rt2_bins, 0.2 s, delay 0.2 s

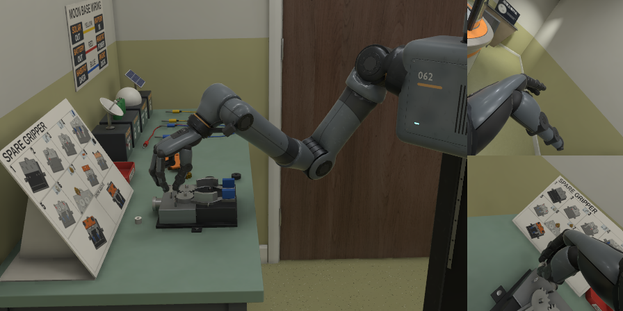R 603 -401 928, 15 -5 -99, 92 -37 16, 6, tips 17 33 123, 24 56 125, 6 56 124, -14 42 56. L 445 285 1121, 71 -68 -21, -69 -73 3, 96, tips 17 13 122, 29 -106 123, 6 -107 125, -18 -107 121. Camera 1203 530 1396, -61 -72 -34, -76 65 -2

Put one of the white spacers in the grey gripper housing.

0 127 128 127 129 128 128 255 128 128 128 128 128 128 128 128 128 128 128 128 128 128 128 128 128 128 0 128 128 128 128 128 128 128 128 128 128 128 128
